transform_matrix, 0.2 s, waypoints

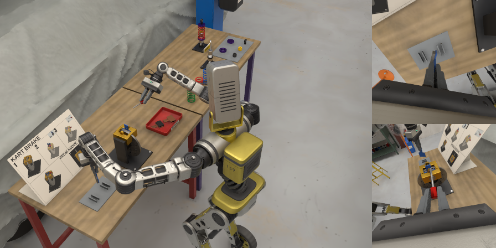R 573 28 278, -6 83 -56, 100 7 0, 16. L 467 463 166, -1 0 -100, -40 -92 0, 4. Base. Camera -709 1066 1597, 50 -54 -68, -74 -67 -2
right matrix: -0.042 0.997 -0.061 0.573 0.558 0.074 0.826 0.028 0.829 0.000 -0.560 0.278; gripper: 0.016
left matrix: 0.917 -0.398 -0.006 0.467 -0.398 -0.917 0.000 0.463 -0.005 0.002 -1.000 0.166; gripper: 0.004
base: 0.000 0.000 0.000

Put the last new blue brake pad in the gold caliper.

right matrix: -0.042 0.997 -0.061 0.573 0.558 0.074 0.827 0.028 0.829 0.000 -0.560 0.278; gripper: 0.000
left matrix: 0.839 -0.544 -0.006 0.473 -0.544 -0.839 0.001 0.449 -0.005 0.002 -1.000 0.182; gripper: 0.000
